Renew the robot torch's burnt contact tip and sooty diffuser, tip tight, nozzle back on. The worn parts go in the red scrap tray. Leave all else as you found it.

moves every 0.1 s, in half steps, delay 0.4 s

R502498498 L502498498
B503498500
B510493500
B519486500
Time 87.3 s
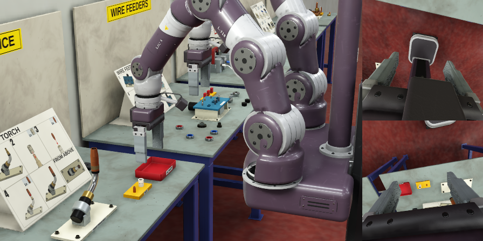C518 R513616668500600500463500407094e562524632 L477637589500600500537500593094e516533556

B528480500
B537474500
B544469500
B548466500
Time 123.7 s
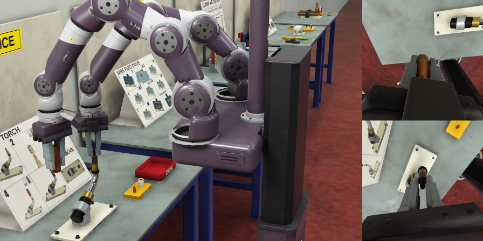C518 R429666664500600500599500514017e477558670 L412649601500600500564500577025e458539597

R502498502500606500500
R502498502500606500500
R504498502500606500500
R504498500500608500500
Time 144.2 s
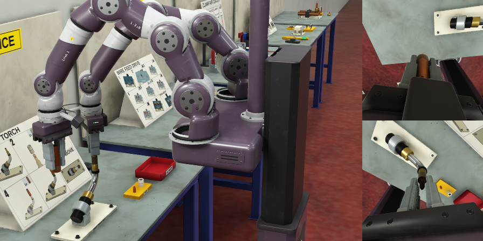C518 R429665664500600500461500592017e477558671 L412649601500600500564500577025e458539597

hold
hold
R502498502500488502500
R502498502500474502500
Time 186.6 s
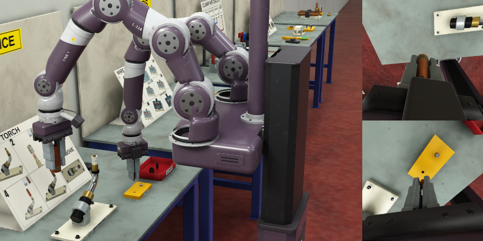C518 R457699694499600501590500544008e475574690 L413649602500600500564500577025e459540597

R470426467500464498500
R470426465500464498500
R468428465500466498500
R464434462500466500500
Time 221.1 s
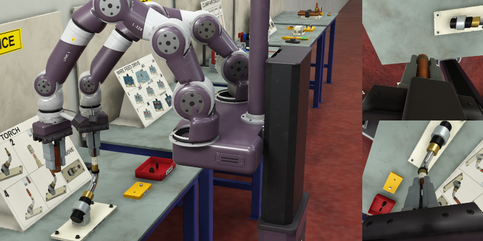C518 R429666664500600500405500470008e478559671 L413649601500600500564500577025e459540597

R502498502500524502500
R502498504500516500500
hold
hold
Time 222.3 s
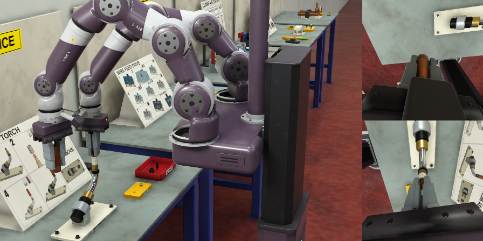C518 R429666664500600500404500526008e478559671 L413649602500600500564500577025e459540597

R502498504502562500500
R502498504502556500500
R502498504500546500500
R502498502500536500500
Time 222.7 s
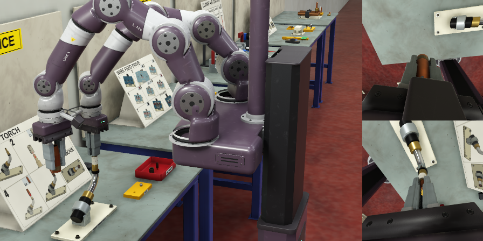C518 R429666664500600499423500563008e478559671 L412649601500600500564500577025e459540597

R502498502500524500500
R502498502500512500500
hold
hold
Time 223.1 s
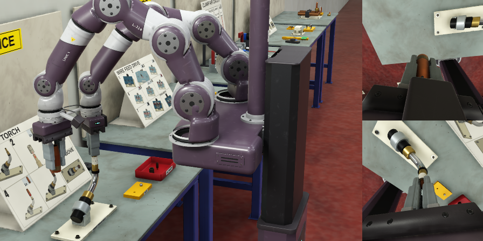C518 R429666664500600500453500588008e478559671 L413649601500600500564500577025e459540597

R502498502500500500514
R502498502500500500509
hold
hold
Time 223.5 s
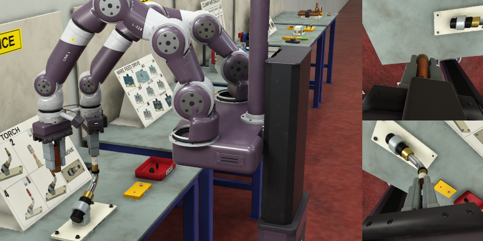C518 R429666664500600500460500592008e478559671 L413649602500600500564500577025e459540597

R504498502500498500500
R504498502500490500500
R502498502500478502500
R502498500500464502500
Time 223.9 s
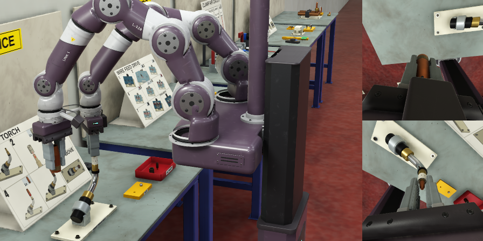C518 R429666664500600500461500592017e478559671 L412649602500600500564500577025e459540597

R504500500500454500500
R504498502500442500500
R502498502500428500500
R502498502500416500500
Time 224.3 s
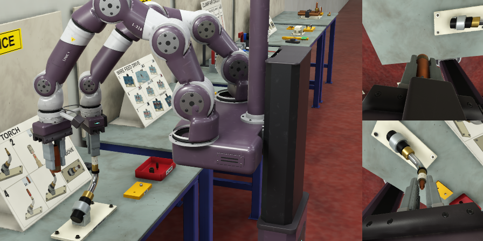C518 R429666664500600500450500586017e478559671 L412649602500600500564500577025e459540597

R502498502500406500500
R502498502500400500500
R502498502500400500500
R504498502500402500500
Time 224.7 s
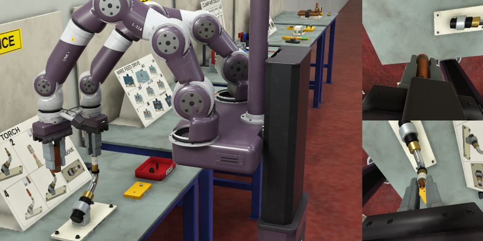C518 R429666664500600500419500559017e478559671 L412649602500600500564500577025e459540597

R504498500500402500500
R502498500500400500500
R502498500500400500500
R502498502500400500500
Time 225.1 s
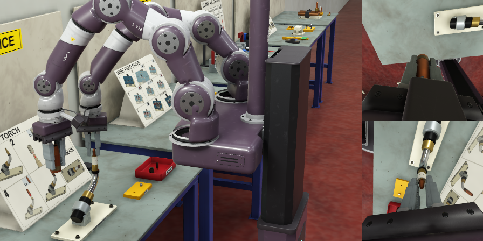C518 R429666664500600500402500480017e478559671 L412649602500600500564500577025e459540597

R504498502500400500500
R504498502500400500500
R502498502500400500500
R502498502500402500500
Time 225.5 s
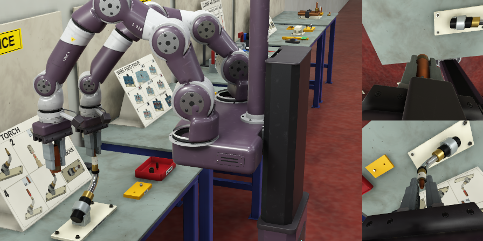C518 R429666664500600500443500418017e478559671 L412649602500600500564500577025e459540597

R504498502500402500500
R504498502500400500500
R502498502500400500500
R502500500500400500500
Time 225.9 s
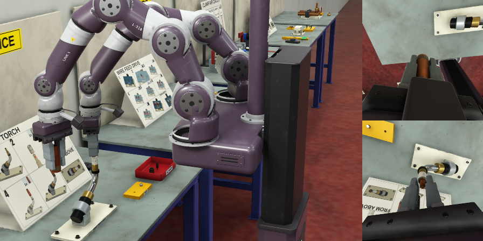C518 R429666664500600500515500401017e478559671 L413649602500600500564500577025e459540597

R502500500500400500500
R502498502500400500500
R502498502500402502500
R504498502500412502500
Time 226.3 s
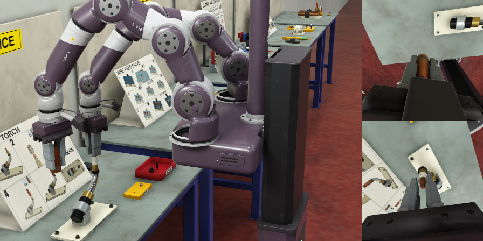C518 R429666664500600500573500431017e478559671 L413649602500600500564500577025e459540597

R504498502500422500500
R504498502500436500500
R502498502500448500500
R502498500500460500500
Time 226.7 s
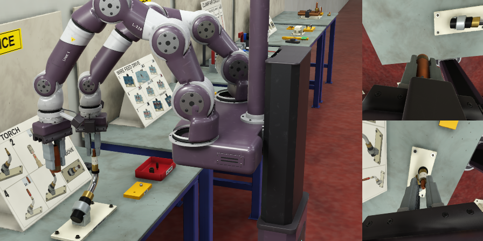C518 R429666664500600500600500509017e478559671 L412649602500600500564500577025e459540597

R502498500500472500500
R502498502500486502500
hold
hold
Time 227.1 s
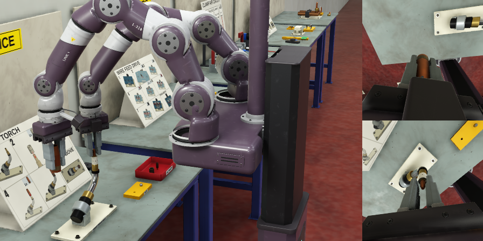C518 R429666664500600500585500552017e478559671 L412649602500600500564500577025e459540597

R504498502500500500483
hold
hold
hold
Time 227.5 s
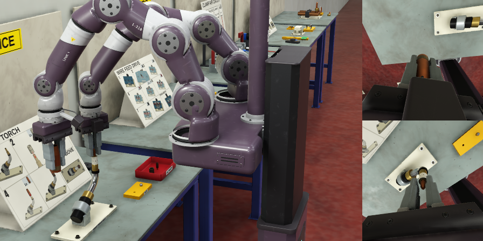C518 R429666664500600500580500560017e478559671 L413649602500600500564500577025e459540597

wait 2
R502498500500508500500
R502498500500516500500
R502498500500524500500
R502500500500534500500
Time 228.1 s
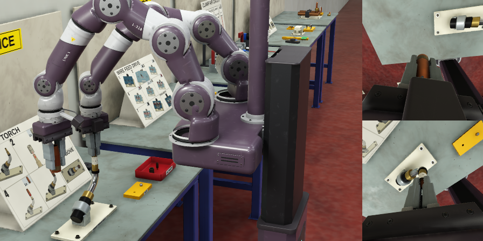C518 R429666664500600500580500560008e478559671 L413649602500600500564500577025e459540597

R502500500500542500500
R502500500500548500500
R502500500500544500500
R502498500500536500500
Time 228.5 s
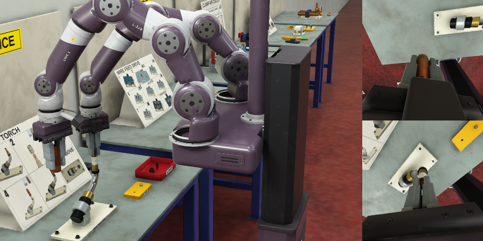C518 R429666664500600500588500548008e478559671 L413649602500600500564500577025e459540597

R502498500500528500500
R502498500500520500500
R502498500500510500500
hold
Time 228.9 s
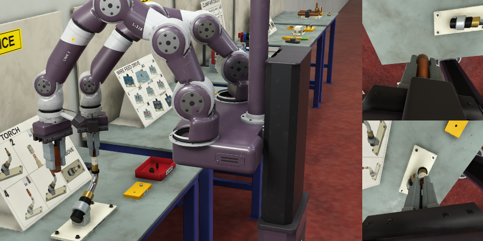C518 R429666664500600500599500517008e478559671 L413649602500600500564500577025e459540597

hold
R502498500500508500500
R502498500500516500500
R500498500500524500500
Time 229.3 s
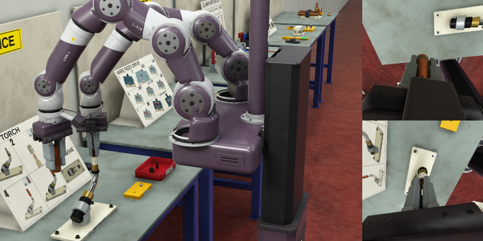C518 R429666664500600500600500505008e478559671 L413649602500600500564500577025e459540597

R500498500500532500500
R500498500500542500500
R500498500500548500500
R500498500500546500500
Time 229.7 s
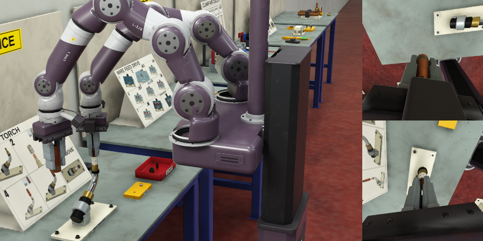C518 R429666664500600500600500496008e478559671 L413649602500600500564500577025e459540597

R500498500500538500500
R500498500500528500500
R500498500500520500500
hold
